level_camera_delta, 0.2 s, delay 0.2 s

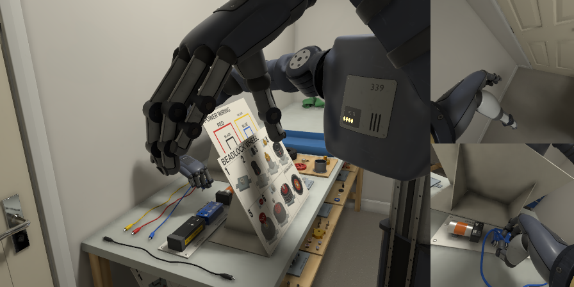R -61 520 1118, 27 96 5, 71 -16 -68, 1, tips 18 35 107, 19 57 108, 7 45 63, -10 42 56, -22 42 51. L 3 98 311, 0 100 0, 89 0 45, 96, tips 15 12 123, 21 -106 124, 4 -106 125, -13 -107 122, -28 -104 102. Camera 600, -1 31 95, 100 4 0

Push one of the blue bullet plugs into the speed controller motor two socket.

R505498490505533488499t500507497i501492495m500500500r500500500l500500500 L500500500500500500500
